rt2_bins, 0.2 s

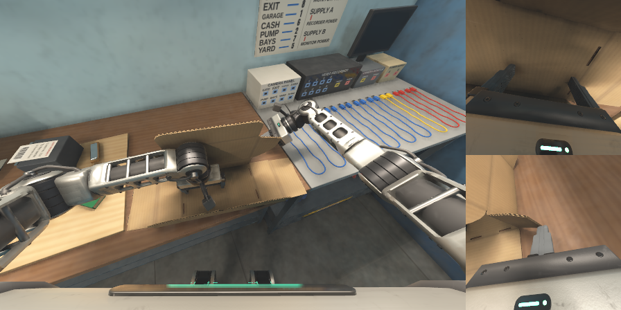R 531 -94 39, -11 78 -61, 99 14 0, 0. L 355 93 17, 18 3 -98, -18 98 0, 107. Base. Head 0 52. Camera 115 0 496, 62 0 -79, 0 -100 0

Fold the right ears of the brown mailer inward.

0 118 115 127 128 128 128 255 128 128 128 128 128 128 6 128 128 128 128 128
